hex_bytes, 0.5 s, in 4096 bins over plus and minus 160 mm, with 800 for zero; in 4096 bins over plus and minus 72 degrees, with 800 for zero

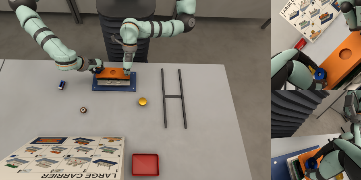R -165 675 387, 0 100 -1, 89 0 46, 14, tips 13 21 105, 13 58 106, 5 36 62. L -23 675 385, 0 100 -1, 2 1 100, 13, tips 13 -20 104, 13 -55 105, 6 -36 61. Base. Camera 792, 2 92 39, 100 -3 0

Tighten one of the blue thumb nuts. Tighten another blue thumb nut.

80180280A80D807C93FFF80C8607E180D7AD7E78018017C880080B8097F6802C93FFF7F67F17FE7FA80E7FB8017FE7D9800800800
